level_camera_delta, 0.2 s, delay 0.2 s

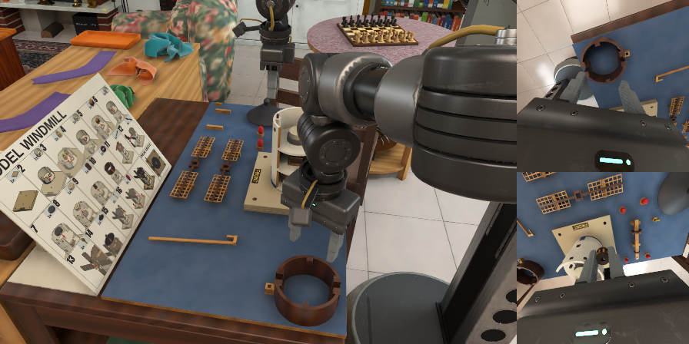R 38 424 871, -1 100 1, 16 -1 99, 20. L 97 497 454, 0 100 0, -78 0 63, 62. Base. Camera 661, 1 61 79, 100 -1 0

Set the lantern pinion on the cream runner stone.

R554501423500500499480 L500500500 B500500500
